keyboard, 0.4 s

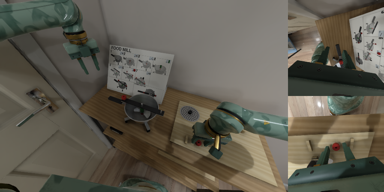R 250 456 146, 0 100 -1, -97 1 24, 42. L -247 246 406, 1 100 0, 77 0 63, 42. Base. Camera 493, 0 73 69, 100 0 0

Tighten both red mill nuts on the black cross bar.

R> f4
